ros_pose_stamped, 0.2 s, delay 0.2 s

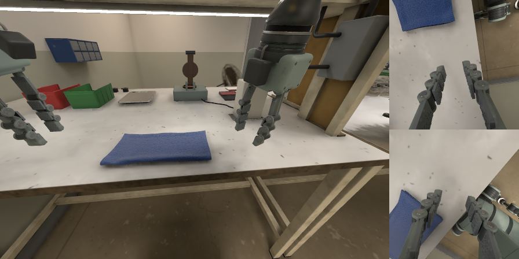R 407 -166 80, 15 0 -99, -92 -37 -14, 48. L 412 273 104, 10 -1 -99, -99 3 -10, 34. Head -6 31. Camera 158 -9 237, 86 -9 -51, -10 -99 0
right_pose: {position: {x: 0.4066, y: -0.1660, z: 0.0798}, orientation: {x: -0.824, y: 0.562, z: -0.060, w: 0.041}}
right_gripper: {position: 0.0475}
left_pose: {position: {x: 0.4124, y: 0.2727, z: 0.1041}, orientation: {x: -0.697, y: 0.716, z: -0.040, w: 0.033}}
left_gripper: {position: 0.0340}
head: {pan: -0.101, tilt: 0.535}

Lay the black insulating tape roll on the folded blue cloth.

right_pose: {position: {x: 0.4066, y: -0.1651, z: 0.0795}, orientation: {x: -0.824, y: 0.562, z: -0.062, w: 0.040}}
right_gripper: {position: 0.0505}
left_pose: {position: {x: 0.4124, y: 0.2726, z: 0.1041}, orientation: {x: -0.697, y: 0.716, z: -0.038, w: 0.035}}
